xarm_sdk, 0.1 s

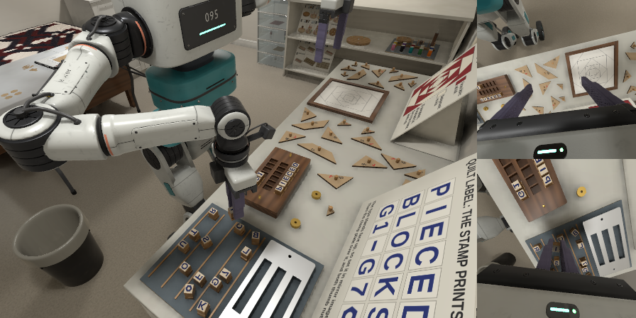R 421 -252 866, 0 -1 -100, 89 -46 0, 18. L 339 340 1037, 0 0 -100, 0 100 0, 128. Base. Camera 691 -540 1387, -49 56 -67, 77 63 -4
right.set_servo_cartesian([420.6, -251.8, 865.8, 179.7, 0.2, 62.7])
right.set_gripper_position(121)
left.set_servo_cartesian([339.3, 340.1, 1036.8, 180.0, 0.0, -179.9])
left.set_gripper_position(850)
base.move(0.0, 0.0, 0.0)

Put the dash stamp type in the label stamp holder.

right.set_servo_cartesian([409.1, -204.9, 866.4, 180.1, 0.0, 69.6])
right.set_gripper_position(81)
left.set_servo_cartesian([339.3, 340.1, 1037.0, 180.0, 0.0, -179.9])
base.move(-0.1, 0.0, 0.0)
